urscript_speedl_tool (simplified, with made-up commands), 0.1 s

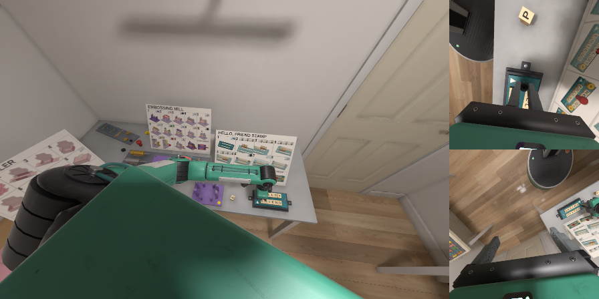R 528 332 37, 0 100 0, -88 0 48, 110. L 174 766 300, 0 100 0, 14 0 99, 16. Base. Head 29 52. Camera 826, 0 78 62, 100 0 0

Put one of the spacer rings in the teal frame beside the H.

right: speedl(in_tool([0.000, 0.000, 0.000, 0.00, 0.00, 0.00]), a=5)
right: rq_move(0)
left: speedl(in_tool([-0.003, 0.000, 0.014, 0.00, 0.00, 0.00]), a=5)
left: rq_move(255)
set_base([0.000, 0.000, 0.00])
set_head([0.00, 0.00])
